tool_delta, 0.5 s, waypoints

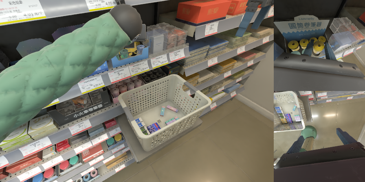R 391 157 469, 0 100 0, 82 0 58, 110. L -31 187 517, 2 47 88, 100 0 -2, 37. Camera 1533, -3 69 73, 100 5 0

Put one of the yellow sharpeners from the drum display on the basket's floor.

R500500500500500500500 L488513480510498495499
